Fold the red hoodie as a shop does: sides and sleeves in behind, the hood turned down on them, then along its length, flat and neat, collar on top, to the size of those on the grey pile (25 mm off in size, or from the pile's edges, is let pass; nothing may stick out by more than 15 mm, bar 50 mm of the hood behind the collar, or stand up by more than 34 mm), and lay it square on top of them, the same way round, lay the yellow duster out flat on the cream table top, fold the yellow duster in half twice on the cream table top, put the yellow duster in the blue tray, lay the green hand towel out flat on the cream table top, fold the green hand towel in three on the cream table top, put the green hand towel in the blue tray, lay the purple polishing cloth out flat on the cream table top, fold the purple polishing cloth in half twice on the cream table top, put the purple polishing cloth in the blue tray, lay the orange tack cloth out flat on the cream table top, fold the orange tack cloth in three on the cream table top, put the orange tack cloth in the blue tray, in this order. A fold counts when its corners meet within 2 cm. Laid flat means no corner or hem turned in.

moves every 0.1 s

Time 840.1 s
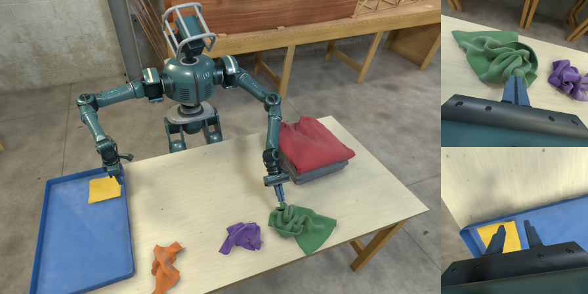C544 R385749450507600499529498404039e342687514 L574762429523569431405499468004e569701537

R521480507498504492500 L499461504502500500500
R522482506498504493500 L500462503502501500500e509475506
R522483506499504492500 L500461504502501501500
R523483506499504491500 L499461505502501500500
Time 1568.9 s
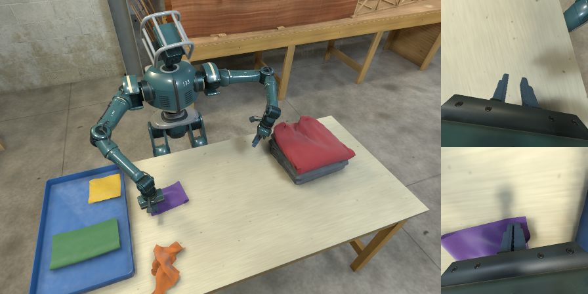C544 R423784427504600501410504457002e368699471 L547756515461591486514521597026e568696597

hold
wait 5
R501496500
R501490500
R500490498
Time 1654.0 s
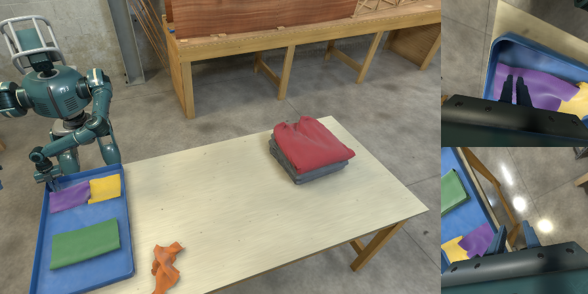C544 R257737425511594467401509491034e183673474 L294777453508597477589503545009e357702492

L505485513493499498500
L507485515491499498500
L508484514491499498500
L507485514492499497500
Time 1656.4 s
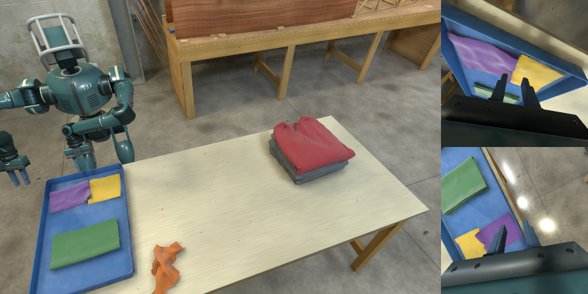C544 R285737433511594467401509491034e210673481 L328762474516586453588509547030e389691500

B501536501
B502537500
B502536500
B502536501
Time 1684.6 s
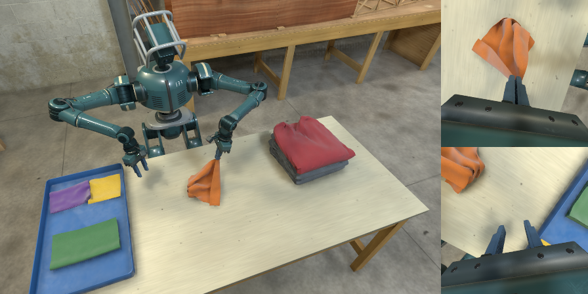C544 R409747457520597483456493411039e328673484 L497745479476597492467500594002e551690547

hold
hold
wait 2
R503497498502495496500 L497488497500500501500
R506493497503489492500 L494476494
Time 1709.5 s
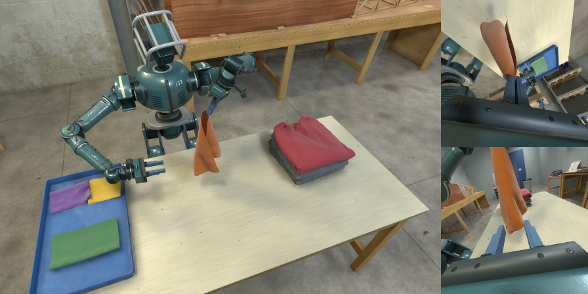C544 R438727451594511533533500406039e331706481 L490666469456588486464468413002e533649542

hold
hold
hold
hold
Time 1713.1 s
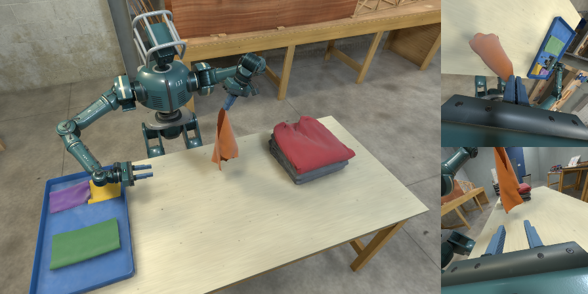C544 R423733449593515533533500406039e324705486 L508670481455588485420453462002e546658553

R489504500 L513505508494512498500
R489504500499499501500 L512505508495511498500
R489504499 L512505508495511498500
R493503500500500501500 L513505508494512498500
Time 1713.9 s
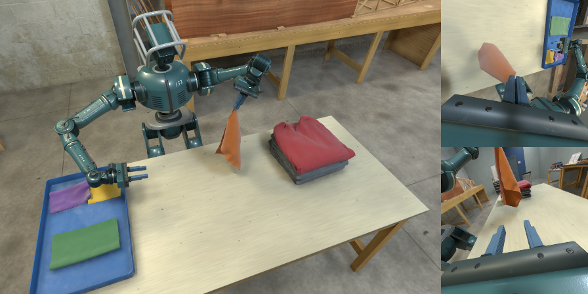C544 R417735449593517533533500406039e321705488 L519674488456588485410456502002e551664561

L513504508495511499500
L510505505497506499500
L505507502
L503508501
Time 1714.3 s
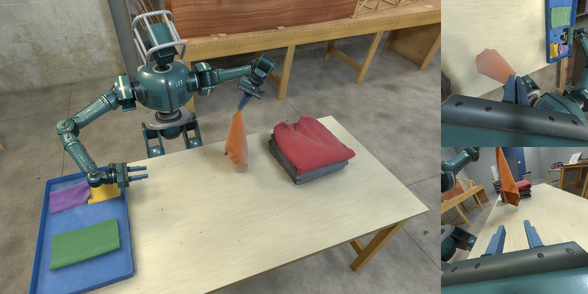C544 R417735449593517533533500406039e322705488 L523677490456588485410457513002e553667563

L503508502
L503507502
L503507501
hold
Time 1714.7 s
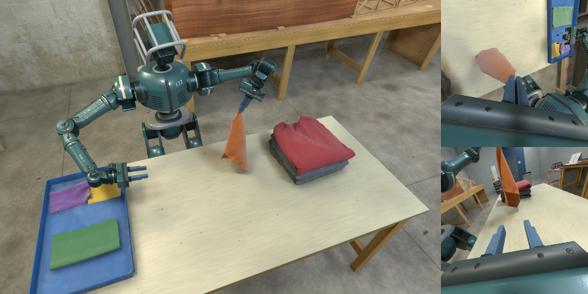C544 R417735449593517533533500406039e322705488 L524680491456589485410457513002e554669564

L501502500
hold
hold
hold
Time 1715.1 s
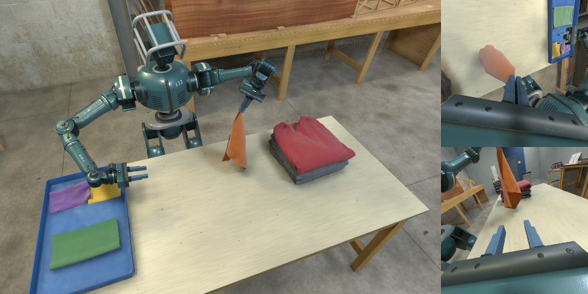C544 R417735449593517533533500406039e322705488 L524680491456589485410457513002e554669565

hold
hold
hold
hold
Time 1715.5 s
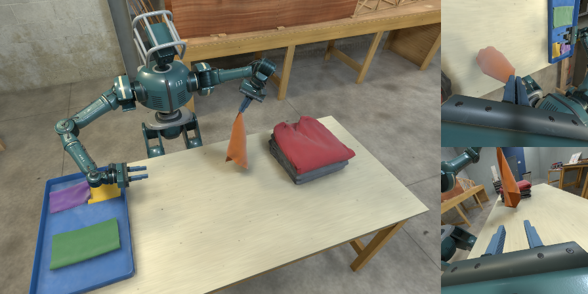C544 R417735449593517533533500406039e322705488 L524680491456589485410457513002e554669565

hold
hold
hold
hold
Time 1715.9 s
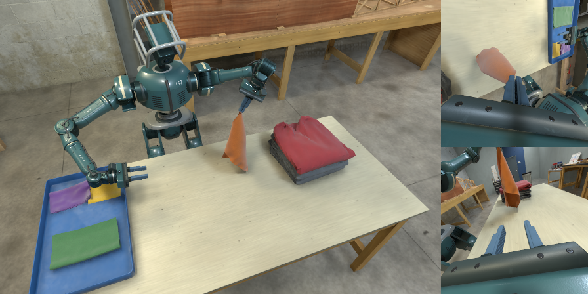C544 R417735449593517533533500406039e322705488 L524680491456589485410457513002e554669565

hold
hold
hold
hold
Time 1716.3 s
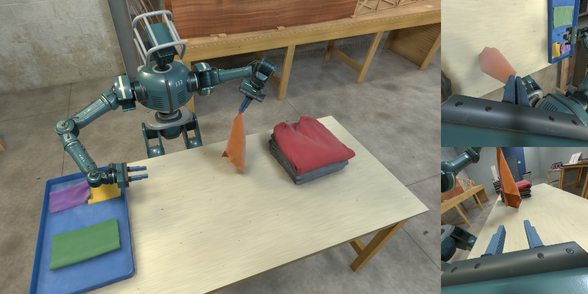C544 R417735449593517533533500406039e322705488 L524680491456589485410457513002e554669565

hold
hold
hold
hold
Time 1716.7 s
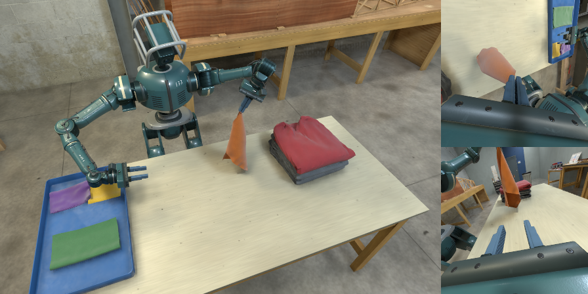C544 R417735449593517533533500406039e322705488 L524680491456589485410457513002e554669565

hold
hold
hold
hold
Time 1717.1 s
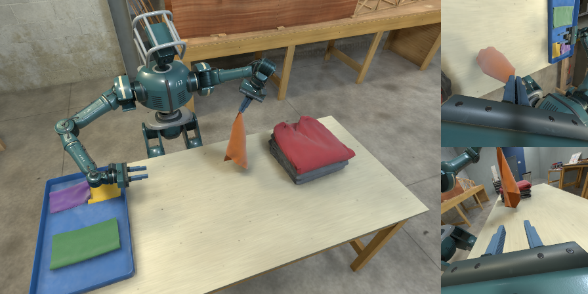C544 R417735449593517533533500406039e322705488 L524680491456589485410457513002e554669565

hold
hold
hold
hold
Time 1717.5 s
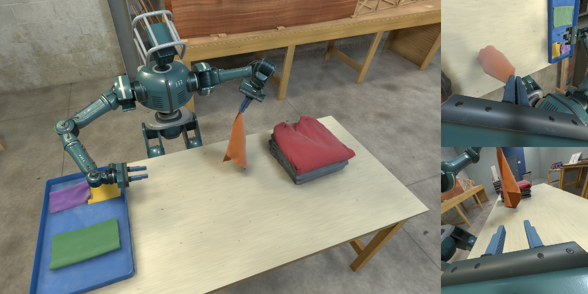C544 R417735449593517533533500406039e322705488 L524680491456589485410457513002e554669565

hold
hold
hold
hold
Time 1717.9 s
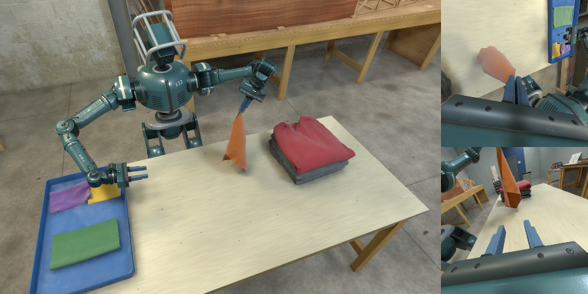C544 R417735449593517533533500406039e322705488 L524680491456589485410457513002e554669565

hold
hold
hold
hold
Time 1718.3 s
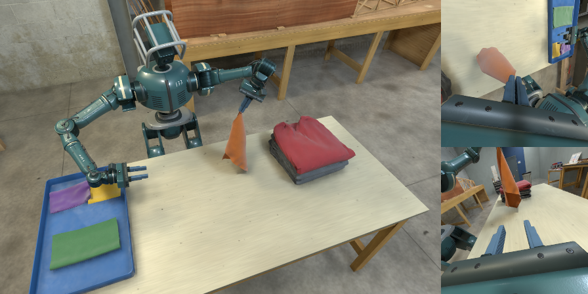C544 R417735449593517533533500406039e322705488 L524680491456589485410457513002e554669565

hold
hold
hold
hold
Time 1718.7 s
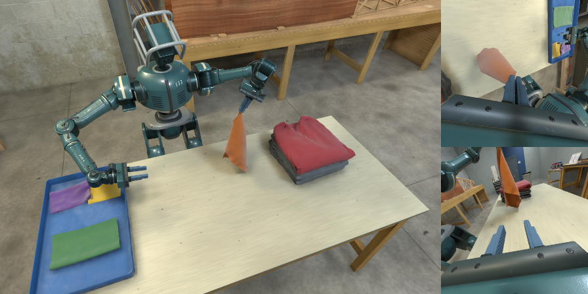C544 R417735449593517533533500406039e322705488 L524680491456589485410457513002e554669565

hold
hold
hold
hold
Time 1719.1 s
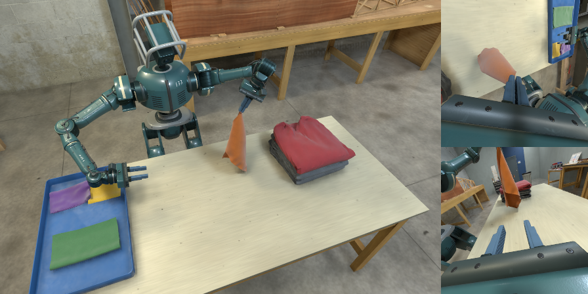C544 R417735449593517533533500406039e322705488 L524680491456589485410457513002e554669565

hold
hold
hold
hold
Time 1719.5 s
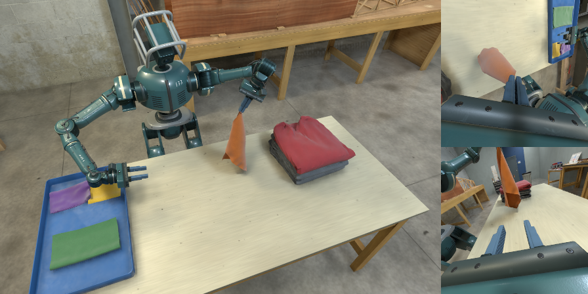C544 R417735449593517533533500406039e322705488 L524680491456589485410457513002e554669565

hold
hold
hold
hold
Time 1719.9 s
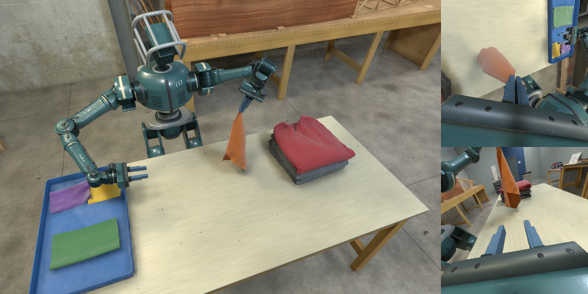C544 R417735449593517533533500406039e322705488 L524680491456589485410457513002e554669565

hold
hold
hold
hold
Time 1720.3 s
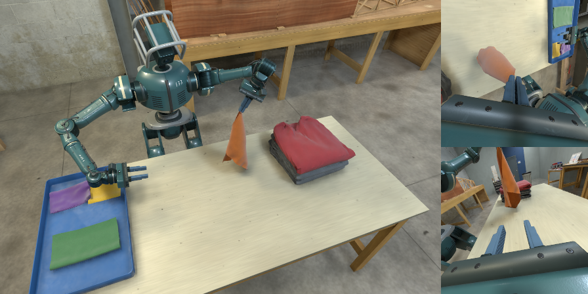C544 R417735449593517533533500406039e322705488 L524680491456589485410457513002e554669565

hold
hold
hold
hold
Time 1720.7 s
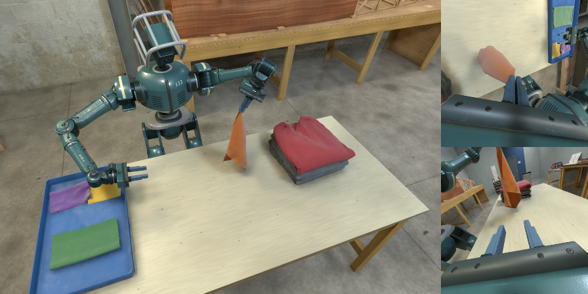C544 R417735449593517533533500406039e322705488 L524680491456589485410457513002e554669565

hold
hold
hold
hold
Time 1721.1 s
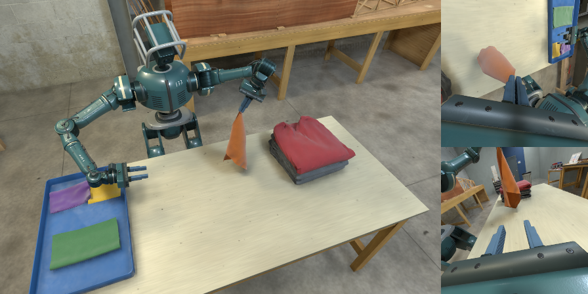C544 R417735449593517533533500406039e322705488 L524680491456589485410457513002e554669565

hold
hold
hold
hold
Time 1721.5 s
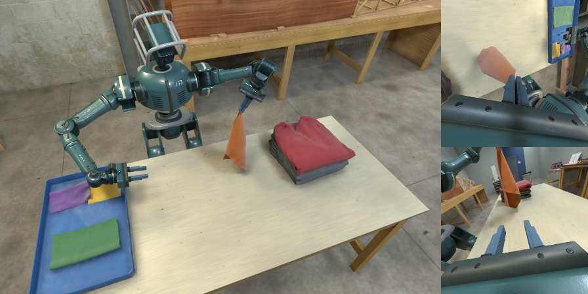C544 R417735449593517533533500406039e322705488 L524680491456589485410457513002e554669565

hold
hold
hold
hold
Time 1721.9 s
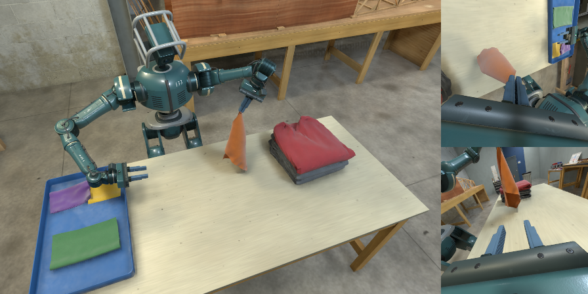C544 R417735449593517533533500406039e322705488 L524680491456589485410457513002e554669565

hold
hold
hold
hold
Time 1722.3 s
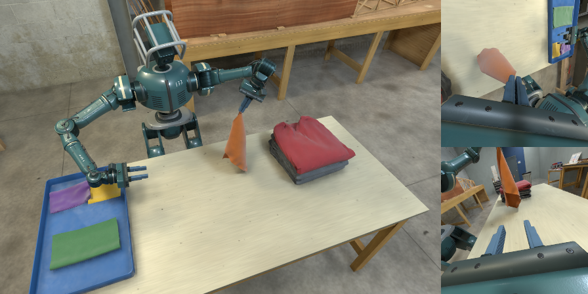C544 R417735449593517533533500406039e322705488 L524680491456589485410457513002e554669565

hold
hold
hold
hold
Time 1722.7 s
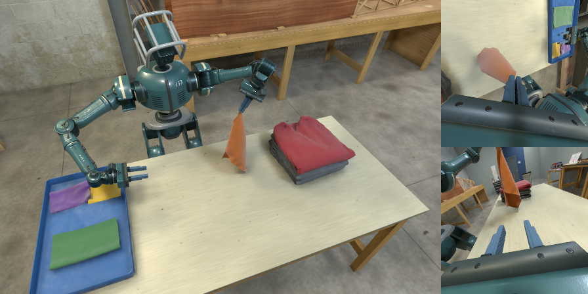C544 R417735449593517533533500406039e322705488 L524680491456589485410457513002e554669565

hold
hold
hold
hold
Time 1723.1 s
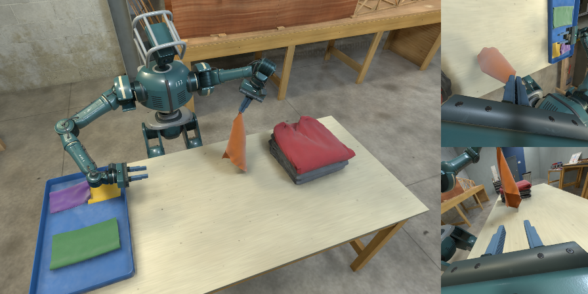C544 R417735449593517533533500406039e322705488 L524680491456589485410457513002e554669565

hold
hold
hold
R500503498 L498506499
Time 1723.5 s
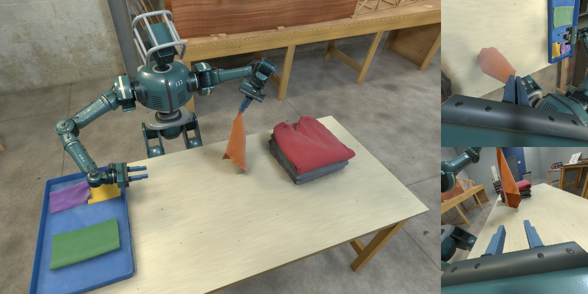C544 R417735449593517533533500406039e322705488 L524681491456589485410457513002e554669565

R500505497500500501500e503498497 L497512498500501500500
R500505497499500502500 L497514497
R499505497 L497514498
R499505496500500501500 L497514498
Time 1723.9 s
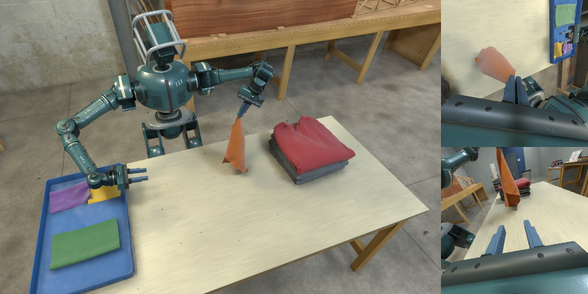C544 R417738448593519533533500406039e323705487 L523687490456589486410458513002e555671565

R499505496500500501500 L496514497
R499505496499500502500 L493516493
R499506497 L490518490
R499505497500500501500 L488519488
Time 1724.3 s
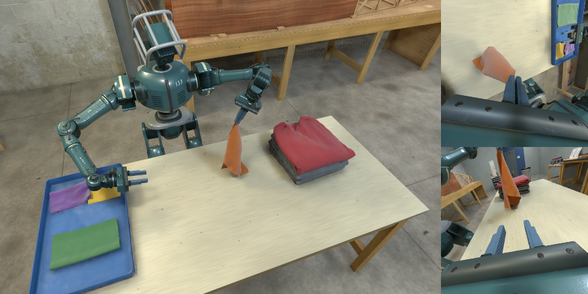C544 R417740446592521533534500406039e324705486 L519694487456589486410457513002e555673564

R499505497500500501500 L488518487
R499505496499500502500 L488518488
R499505496 L487518489
R499504497 L485517487
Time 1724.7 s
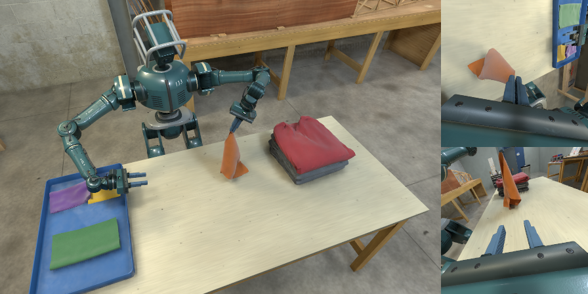C544 R416742444592523533534500406039e325706485 L514702481456589486410457513002e555675560

R499505497500500502500 L482514485e494498487
R499505497499500502500e501499498 L481513484
R499505497 L482512484
R500504497500501501500 L483512484
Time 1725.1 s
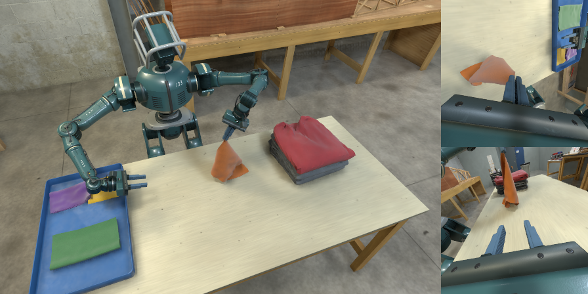C544 R416744443591525532533500406039e326706484 L506708474456589486410458514002e552675553

R500505498500500502500 L483512484
R499505498499500502500 L484509486
R499505497 L486505488
R499505497500500501500 L487503488
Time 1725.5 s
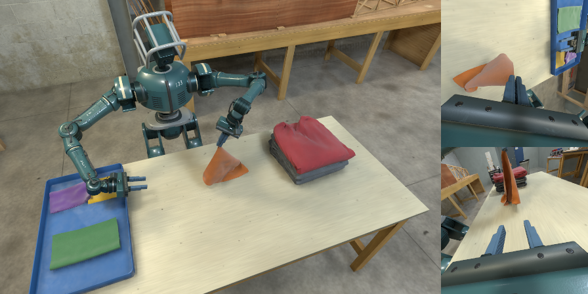C544 R416747442591527532533500406039e326706484 L499712468456589486410457513002e549676546

R499505497500500501500 L486502488
R499505496499500502500 L486502488
R499505496 L486502488
R499505497500500501500 L486502488
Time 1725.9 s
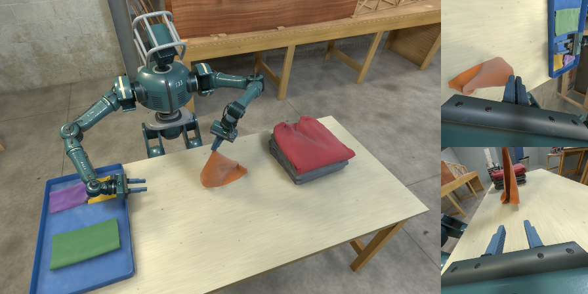C544 R415749440590530532533500406039e328707483 L493713462456589486410457513002e545675540

R499505498500500501500 L488502489
R500503499 L492502493
R500501500
hold
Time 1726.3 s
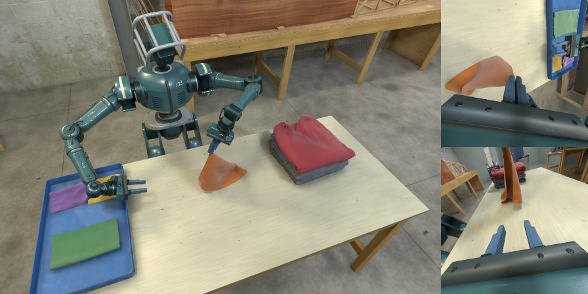C544 R415750440590530532533500406039e328707482 L490714460456589486411457513002e543676536

hold
hold
hold
hold
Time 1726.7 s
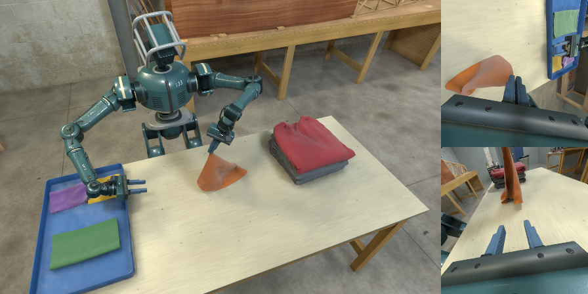C544 R415750440590530532533500406039e328707482 L490714460456589486411457513002e543676537

hold
hold
hold
hold
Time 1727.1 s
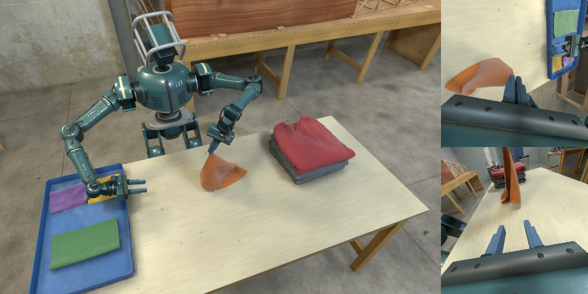C544 R415750440590530532533500406039e328707483 L490714460456589486411457513002e543676537

hold
hold
hold
hold
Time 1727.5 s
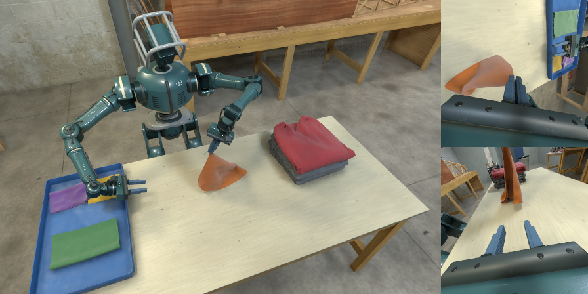C544 R415750440590530532533500406039e328707483 L490714460456589486411457513002e543676537

hold
hold
hold
hold
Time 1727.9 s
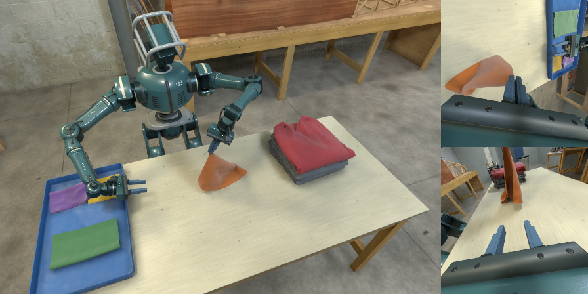C544 R415750440590530532533500406039e328707483 L490714460456589486411457513002e543676537

hold
hold
hold
hold
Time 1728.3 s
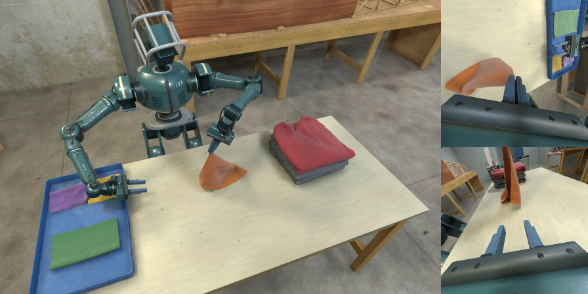C544 R415750440590530532533500406039e328707483 L490714460456589486411457513002e543676537

hold
hold
hold
hold
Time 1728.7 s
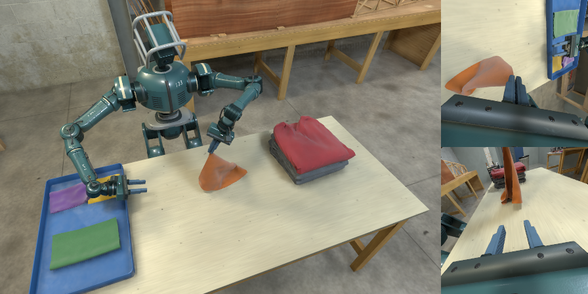C544 R415750440590530532533500406039e328707483 L490714460456589486411457513002e543676537

hold
hold
hold
hold
